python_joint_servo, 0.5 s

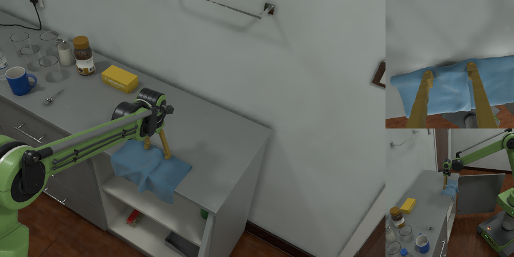R joints 39 27 118 0 84 4, 631 -482 816, 6 -6 -100, -69 -72 0, 74. Torso joints 25. Camera -288 -367 1893, 67 -18 -72, -22 -97 3
arm.servo_j([0.688, 0.478, 2.061, 0.004, 1.475, 0.073])
arm.gripper.move(0.074)
torso.move(0.025)

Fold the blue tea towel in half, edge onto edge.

arm.servo_j([0.693, 0.545, 2.031, 0.002, 1.457, 0.069])
arm.gripper.move(0.092)
